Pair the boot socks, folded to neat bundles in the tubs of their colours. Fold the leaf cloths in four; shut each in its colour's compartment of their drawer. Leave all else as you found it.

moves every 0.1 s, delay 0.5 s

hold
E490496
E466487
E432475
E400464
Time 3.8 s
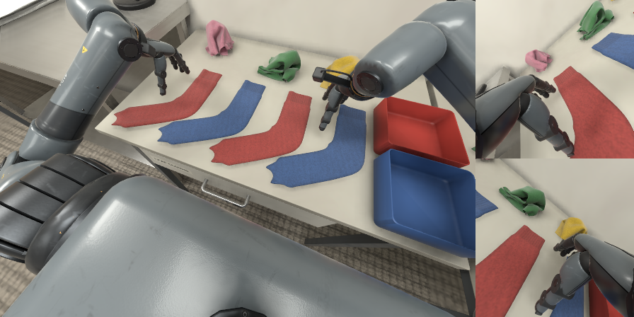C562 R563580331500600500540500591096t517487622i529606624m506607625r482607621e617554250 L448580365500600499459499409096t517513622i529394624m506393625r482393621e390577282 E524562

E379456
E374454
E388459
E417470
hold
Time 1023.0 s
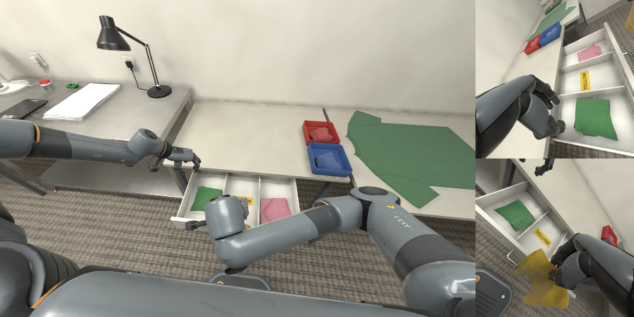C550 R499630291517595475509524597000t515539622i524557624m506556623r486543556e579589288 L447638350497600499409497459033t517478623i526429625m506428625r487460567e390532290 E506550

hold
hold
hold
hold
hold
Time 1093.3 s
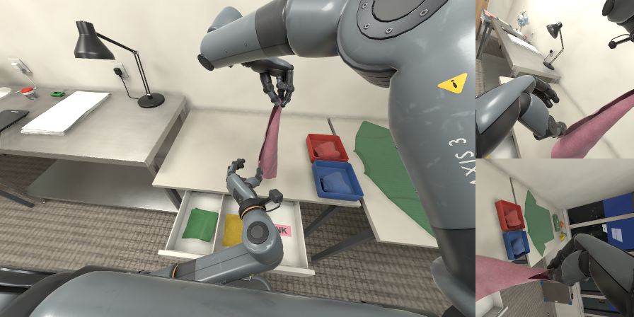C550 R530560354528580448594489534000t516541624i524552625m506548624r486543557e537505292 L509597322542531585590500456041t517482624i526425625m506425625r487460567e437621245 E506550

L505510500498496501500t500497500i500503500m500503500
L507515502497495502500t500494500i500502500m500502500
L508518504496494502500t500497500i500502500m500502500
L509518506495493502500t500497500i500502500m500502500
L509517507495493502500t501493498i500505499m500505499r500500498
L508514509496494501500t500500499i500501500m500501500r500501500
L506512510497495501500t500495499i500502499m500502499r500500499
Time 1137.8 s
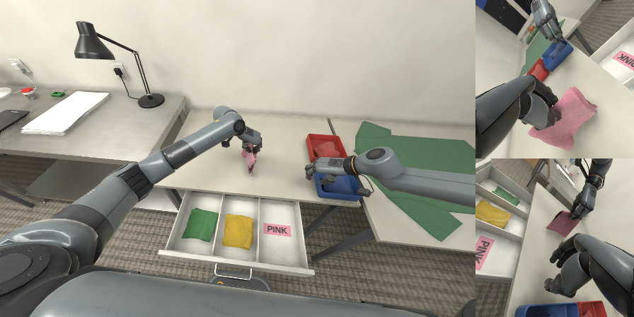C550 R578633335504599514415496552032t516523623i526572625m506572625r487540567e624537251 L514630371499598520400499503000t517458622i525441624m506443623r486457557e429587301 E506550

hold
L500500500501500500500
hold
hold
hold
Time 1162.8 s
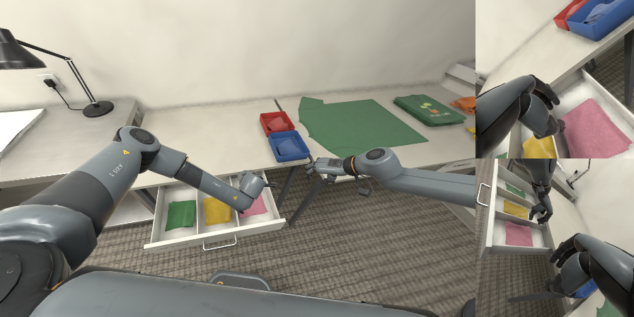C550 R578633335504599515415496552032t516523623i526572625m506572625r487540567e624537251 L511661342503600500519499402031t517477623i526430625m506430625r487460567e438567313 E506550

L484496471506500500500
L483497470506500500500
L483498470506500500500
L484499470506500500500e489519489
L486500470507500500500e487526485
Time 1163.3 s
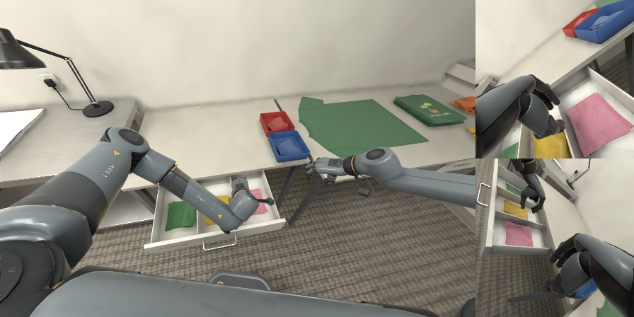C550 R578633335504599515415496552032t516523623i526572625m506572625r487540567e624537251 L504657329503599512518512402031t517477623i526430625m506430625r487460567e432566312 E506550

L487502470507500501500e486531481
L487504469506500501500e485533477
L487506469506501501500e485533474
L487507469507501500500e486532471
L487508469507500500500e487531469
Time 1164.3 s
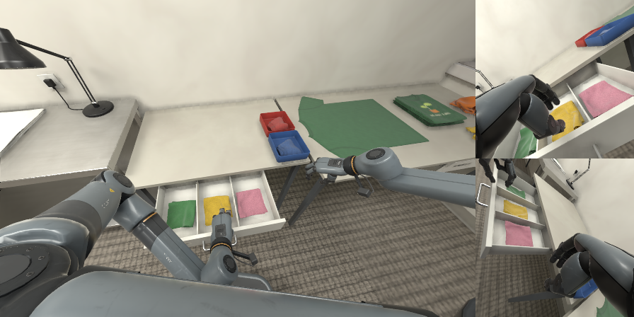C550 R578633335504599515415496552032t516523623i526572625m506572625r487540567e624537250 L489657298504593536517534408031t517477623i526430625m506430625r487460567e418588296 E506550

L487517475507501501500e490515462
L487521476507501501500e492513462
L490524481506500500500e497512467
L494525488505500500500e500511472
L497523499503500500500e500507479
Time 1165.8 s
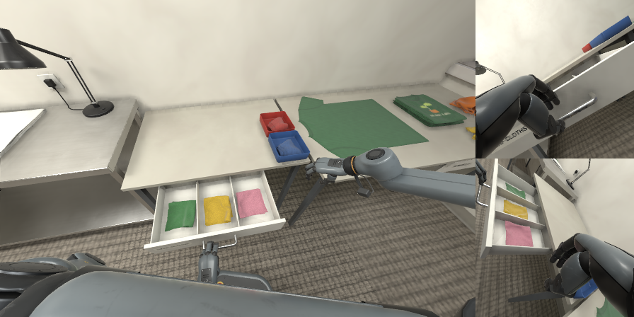C550 R578633335504599515415496552032t516523623i526572625m506572625r487540567e624537251 L477681279503582557515556419031t517477623i526430625m506430625r487460567e408610253 E506550

L502509506
L502509508
L501509508
L501509506
L501508505
L501506504500501499500t500496500i500502500m500502499r500500499
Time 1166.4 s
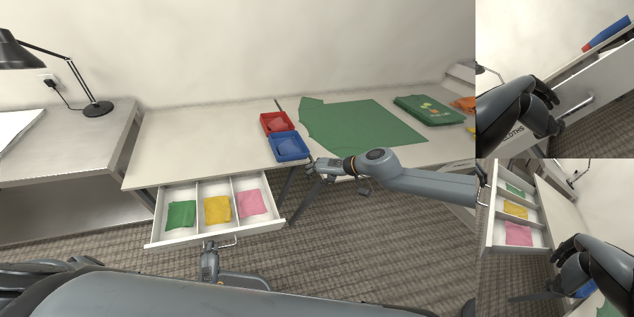C550 R578633335504599515415496552032t516523623i526572625m506572625r487540567e624537251 L477683280503582558515557419031t517477623i526430625m506430625r487460567e408610252 E506550

L500505503t500499500i500501500m500501500r500500501
L500502502r500500501
Li500499500m500498501
L500500501
Lr500500499
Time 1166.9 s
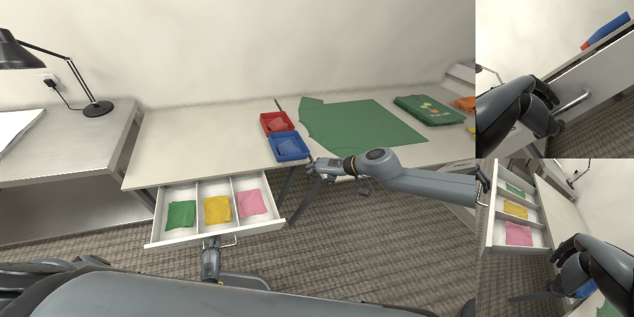C550 R578633335504599515415496552032t516523623i526572625m506572625r487540567e624537251 L478688284503581558515557419031t517477623i526430625m506430625r487460567e411612252 E506550

Lt500498500i500503500m500502500
Lt500496500i500505500m500504500
Lm500504500
Lt500497500i500505500m500504500
Lt500497500
hold
Li500502500m500502500
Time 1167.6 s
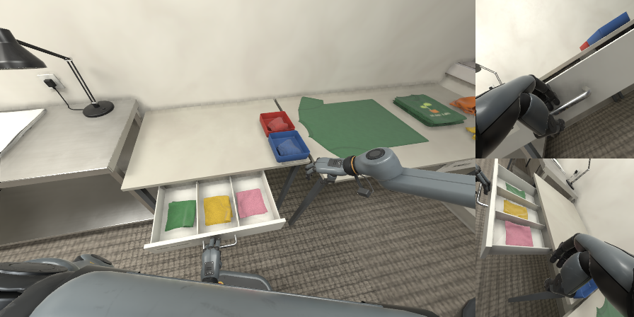C550 R578633335504599515415496552032t516523623i526572625m506572625r487540567e624537251 L478689285504581558515557419026t517475623i525432625m506433624r487460567e411612253 E506550

Lt501490497i500506498m500505498r500500498
Lt500497500i500503500m500502500r500500501
Li500504501m500504501r500500501
Lt500505501i500497501
Lm500505500
Lm500506500
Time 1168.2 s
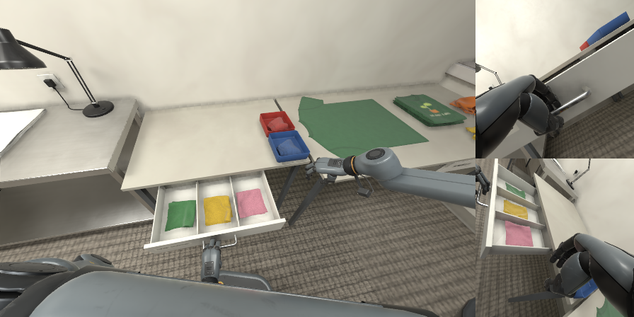C550 R578633335504599515415496552032t516523623i526572625m506572625r487540567e624537251 L478689285504581558515557419016t517470623i525438625m506438624r487460566e411612253 E506550

Lt500494499i500505499m500504498
Lt502479493i499513496m500509494r500500497
Lt504468486i498518493m500514490
Lt504469485i499517493m500516490r500500497
Lt504470485r500500497
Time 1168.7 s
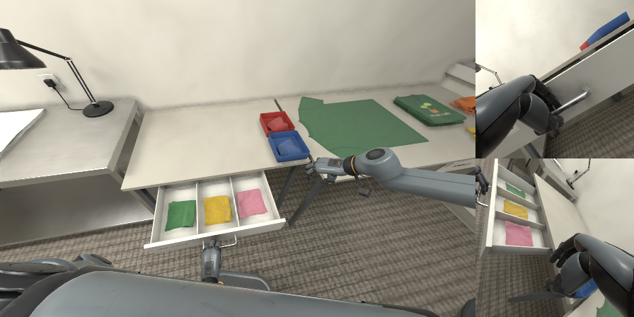C550 R578633335504599515415496552032t516523623i526572625m506572625r487540567e624537251 L478689285504581558515557419012t517470623i525439625m506443625r487460567e411612253 E506550

L500498500t504470486r500500497
L500497501i499516493m500515492r500500497
L499497503r500500497
L499496506
L498496509r500499497
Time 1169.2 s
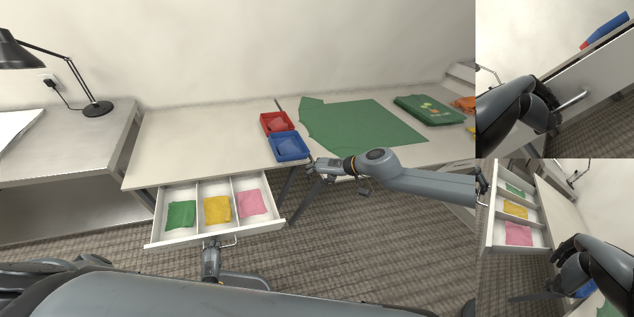C550 R578633334504599515415496552032t516523623i526572625m506572625r487540567e624537250 L478689285504582558514557419001t517463621i524444624m506447623r487460564e411612253 E506550

L498496512
L497496514
L497496515r500499499
L497496516
L496496517
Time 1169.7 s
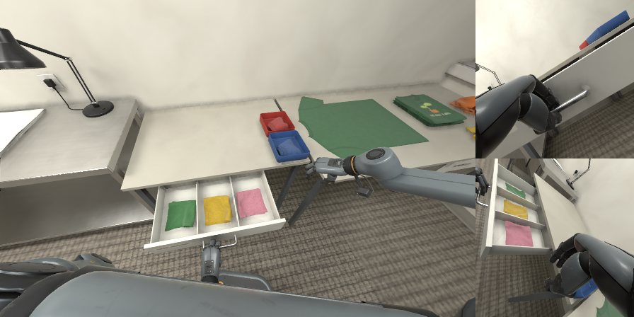C550 R578633335504599515415496552032t516523623i526572625m506572625r487540567e624537250 L478690286504582558514556419000t516463622i524447623m506451622r487460559e411612253 E506550

L496496519
L496496520
L496496521
L496496520
L496495520
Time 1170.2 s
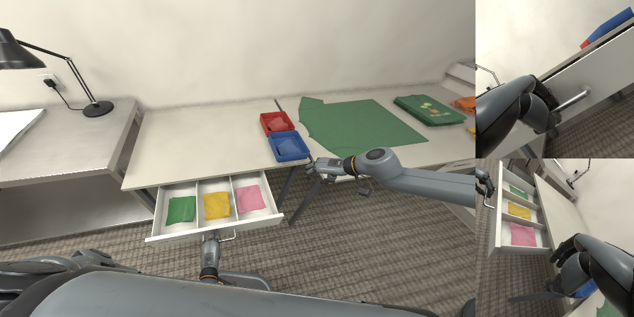C550 R578633335504599515415496552032t516523623i526572625m506572625r487540567e624537250 L477690292504582558514557419000t516463622i524448623m506451622r487458557e410611256 E506550

L495496520
L495496521
L496496520
L496495520
L495495521500500500500
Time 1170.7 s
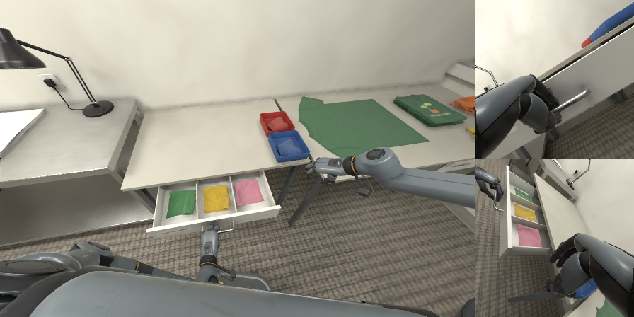C550 R578633335504599515415496552032t516523623i526572625m506572625r487540567e624537250 L475690302504582558514557419000t516462621i524448623m506452622r487458557e409609259 E506550

L495496521
L495496521
L496495520
L495495521
L495495521
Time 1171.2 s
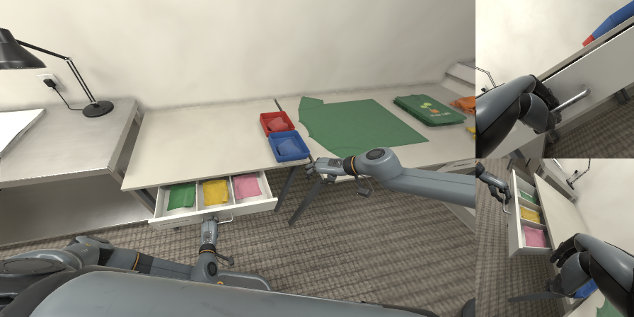C550 R578633335504599515415496552032t516523623i526572625m506572625r487540567e624537250 L473690311504582558514556419000t516462621i524448623m506452622r487458557e409607263 E506550

L495495521
L495495520
L496496520
L496496518
L496495517t505470485i499514494m500511494r500499500
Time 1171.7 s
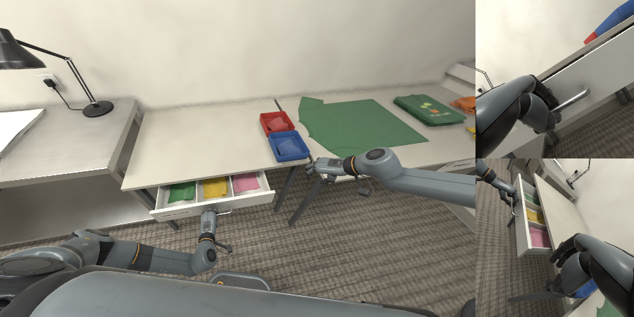C550 R578633335504599515415496552032t516523623i526572625m506572625r487540567e624537250 L471690321505582557514556419000t516462621i524448623m506453621r487458557e408606266 E506550

L496495517
L496495517
L496495515
L496496513
L497496512
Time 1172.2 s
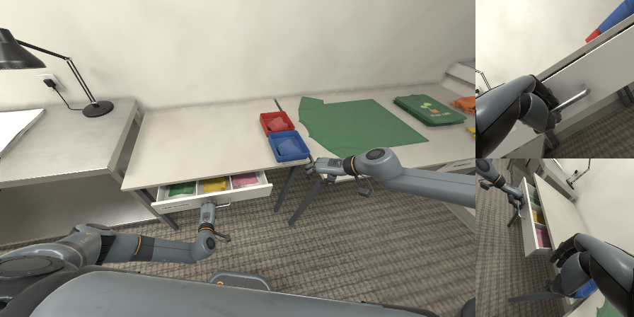C550 R578633335504599515415496552032t516523623i526572625m506572625r487540567e624537250 L470690331505582557514556419000t516461621i524448623m506453621r487458557e409605269 E506550

L497495512
L497495511
L497495510
L497495509
L498495508
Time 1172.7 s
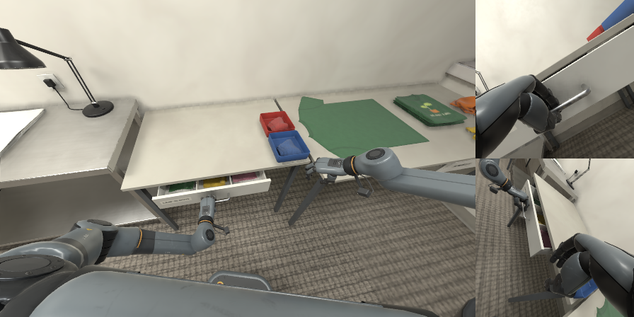C550 R578633334504599515415496552032t516523623i526572625m506572625r487540567e624537250 L468690338505582557514556419000t516461621i524449623m506454622r486457557e409604271 E506550

L498495506
hold
hold
hold
hold
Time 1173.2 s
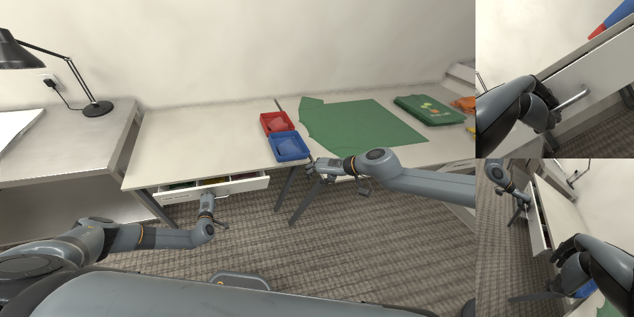C550 R578633334504599515415496552032t516523623i526572625m506572625r487540567e624537250 L468690342505582557514556419000t516461621i524449623m506454622r486457557e410604272 E506550

L498495504
L498495507
L497495508
L497495508
L498495508
L498495508
L497495507
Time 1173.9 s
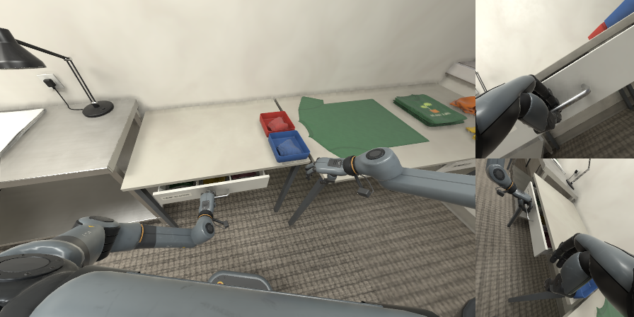C550 R578633335504599515415496552032t516523623i526572625m506572625r487540567e624537250 L467690344505582557514556418000t516461621i524449623m506454622r486457557e410604273 E506550

L497495507
L497495508
L497495508
L498495507
L498495506
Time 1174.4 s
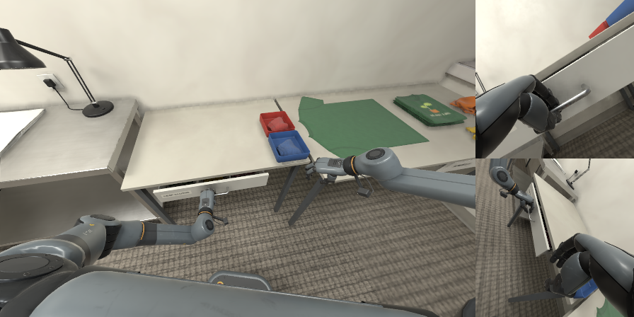C550 R578633335504599515415496552032t516523623i526572625m506572625r487540567e624537250 L467690347505582557514556419000t516461621i524449623m506454622r486457557e411603274 E506550

L498495506
L498495506
L498495506
L498495506
L498495506
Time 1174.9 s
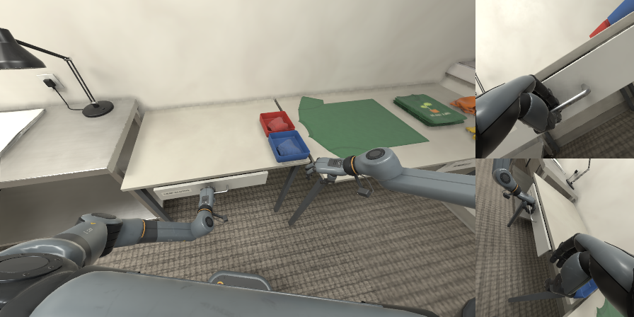C550 R578633334504599515415496552032t516523623i526572625m506572625r487540567e624537250 L466690350505582557514556419000t517461621i524449623m506454622r486457557e412603275 E506550

L498495506
L498495506
L498495506
L498495506
L498495505
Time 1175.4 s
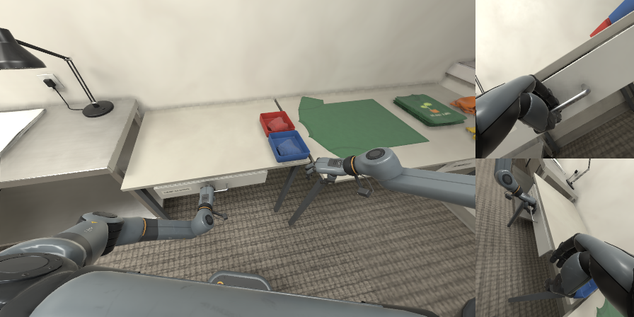C550 R578633335504599515415496552032t516523623i526572625m506572625r487540567e624537250 L466690352505582557514556418000t517461621i524449623m506454622r486457557e412603276 E506550

L498495505
L498495504
L498495504
L498495505
L498495506
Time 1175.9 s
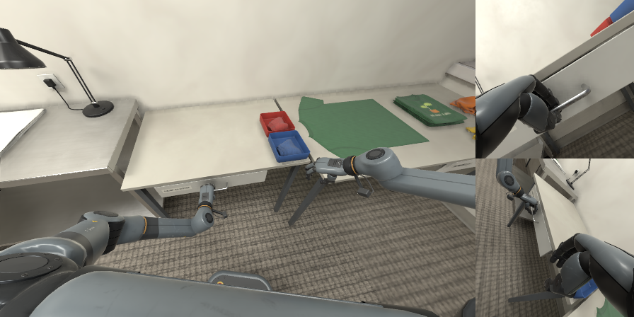C550 R578633335504599515415496552032t516523623i526572625m506572625r487540567e624537250 L466690354505582557514556419000t517461621i524449623m506454622r486457557e413603276 E506550

L498495506
L497495507
L497495508
L500500500500500500500
hold
Lt505470485i499513494m500509494
hold
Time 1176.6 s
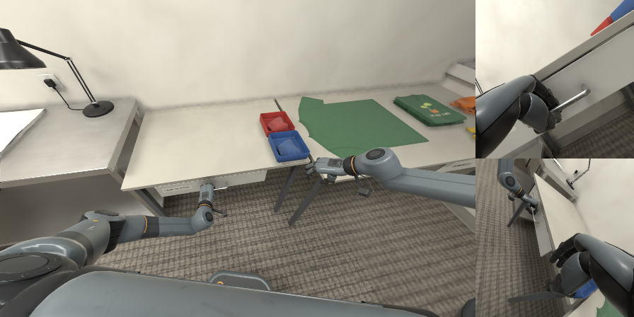C550 R578633335504599515415496552032t516523623i526572625m506572625r487540567e624537251 L465690355505582557514556418000t517461621i524450623m506455621r486457557e413603277 E506550

hold
Lt504474488i499513494m500509495
Lt502488496i500506498m500504498
L500497500t500501500i500500499m500500499
Li500499500m500499500
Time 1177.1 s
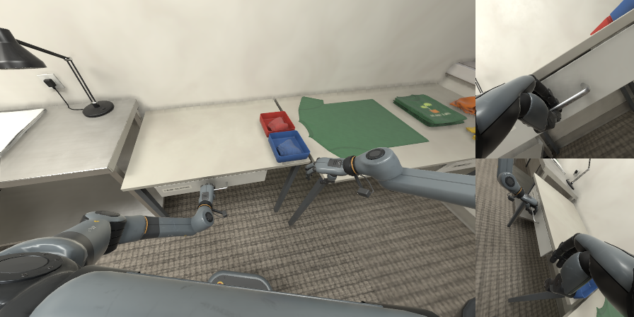C550 R578633335504599515415496552032t516523623i526572625m506572625r487540567e624537250 L465691355505582557514556418000t517459621i524450623m506455621r486457557e413603277 E506550

Lt500500499i500498500m500498500
Lt500500499i500498500m500498500
Li500499500
Lt500505500i501493501m500491501r500501502
Lt500508501i501492501m500487502r500502506
L500500499t500509502i501493501m500488502r500503507
Lt500504502i500495501m500492502r500501506
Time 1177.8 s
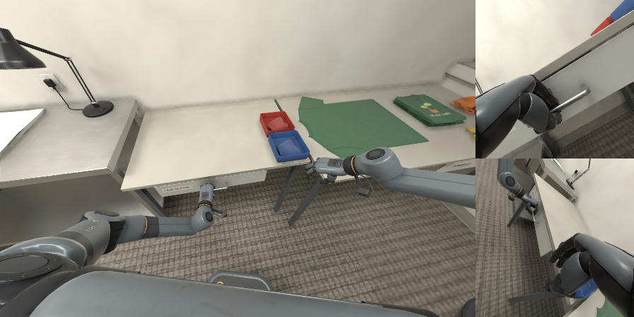C550 R578633335504599515415496552032t516523623i526572625m506572625r487540567e624537250 L465690355505582557514556418000t517463622i524447623m506453621r486457557e413603277 E506550

Lt500504501i501494501m500491502r500500504
Lt500501500m500491501
L499499500m500490502r500500502
Lm500490502
Lm500491503
Lm500491502
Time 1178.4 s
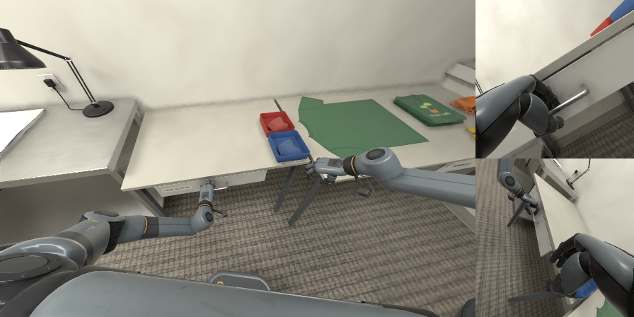C550 R578633335504599515415496552032t516523623i526572625m506572625r487540567e624537251 L465690355505582557514556418016t517472623i525439624m506441623r487460564e413603277 E506550

Lm500491503
Lm500491502
L499499503m500490502
hold
Rt500499500 Lm500490502
L498495502
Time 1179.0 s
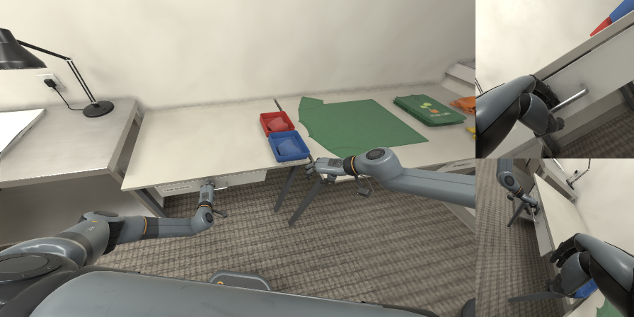C550 R578633335504599515415496552032t516523623i526572625m506572625r487540567e624537251 L466691354505582557514556418022t517473623i525434625m506435624r487460567e413603276 E506550

R500501501 L497491499t500501501i500499500m500489503
L497486496
R500501501 L497482493i500498500m500491502
L497481490t500502500i500497500m500493500
Rt500499500i500501500m500501500 L498482488t500500499i500499500m500501499
R500499499t500496500i500504500m500504500 L500483486t500506499i500495499m500501498
Rt500499500i500501500m500501500 L500484485t500502500i500499500m500506499e488492497
R500499498t500494500i501506500m500506500 L500486484t500507500i501494500m500499499e489492497
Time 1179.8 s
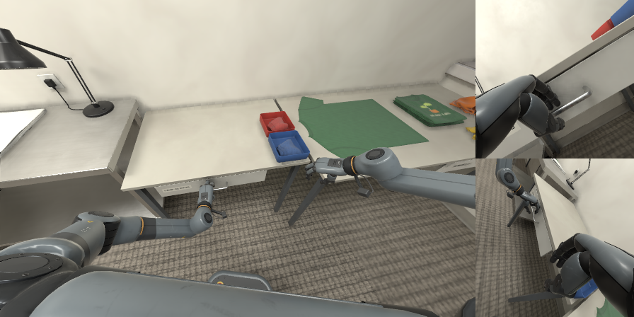C550 R578633335504599515415496552033t516522623i526572625m506572625r487540567e624537251 L465687352505582557514556418027t516474624i525433625m506429626r487460567e410602276 E506550

R500499498t500499500i500501500m500501500 L501487483499500500500t500502500i500498500m500501499e490494495
R500499497t501494500i501506500m500506500 L502488481t500507500i501493500m500494500e490495494
R500498496t501499500i500501500m500501500 L502488480t500501500i500498500m500498500
R499498495t500494500i501506500m500506500 L501488481t500506500i501494500m500495500
R499498495t500499500i500501500m500501500 L501488481499500500500t500501500i500499500m500499500
